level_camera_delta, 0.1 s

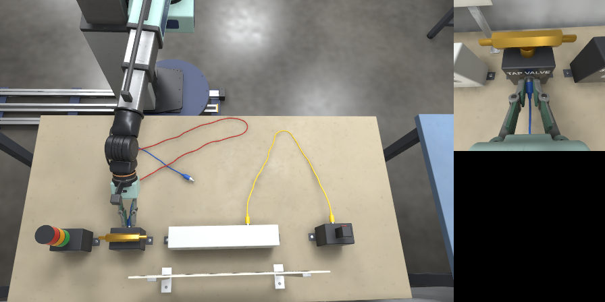R -227 1011 143, 2 65 -76, -100 0 -3, 13. Camera 1073, 6 94 34, 100 -6 0

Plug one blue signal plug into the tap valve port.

R500500501500500500518
